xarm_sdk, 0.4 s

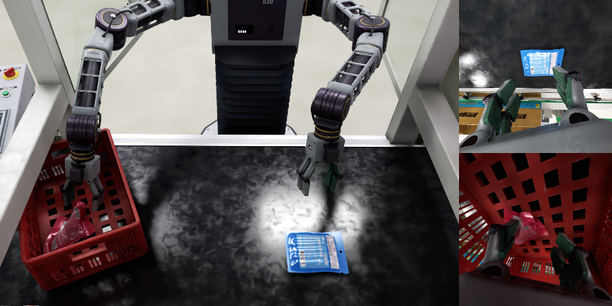R 796 -527 882, 37 -14 -92, 16 98 -9, 72. L 825 144 1000, 35 -5 -93, -23 96 -14, 72. Camera 1509 -82 1879, -67 -1 -74, -1 100 0
right.set_servo_cartesian([796.3, -527.3, 882.2, -174.6, 22.5, 172.8])
right.set_gripper_position(549)
left.set_servo_cartesian([824.6, 144.1, 1000.3, -171.3, 19.1, -163.6])
left.set_gripper_position(548)

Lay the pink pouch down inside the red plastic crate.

right.set_servo_cartesian([781.7, -527.9, 979.0, -174.5, 21.6, 173.1])
left.set_servo_cartesian([824.4, 144.3, 1000.4, -171.3, 19.1, -163.6])
